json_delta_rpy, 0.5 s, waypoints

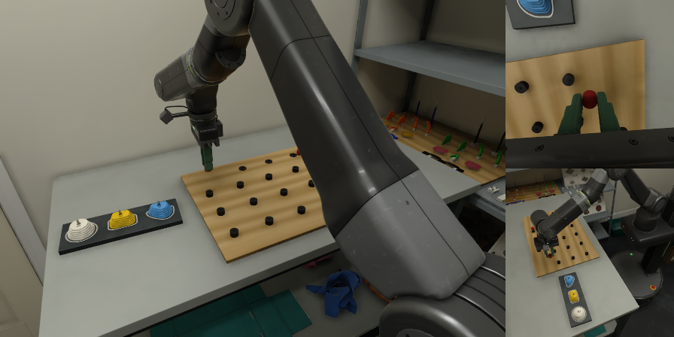R 702 94 88, 0 0 -100, 100 -1 0, 19. Base. Camera -32 250 519, 80 -31 -52, -37 -93 -2

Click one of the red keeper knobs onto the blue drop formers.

{"arm": {"position": {"x": -47.3, "y": 110.5, "z": 0.0}, "rotation": {"roll": -0.2, "pitch": 0.0, "yaw": 0.5}, "grip": 0.10}, "base": {"forward": 0.1, "left": -0.1, "turn_left": 0.0}}
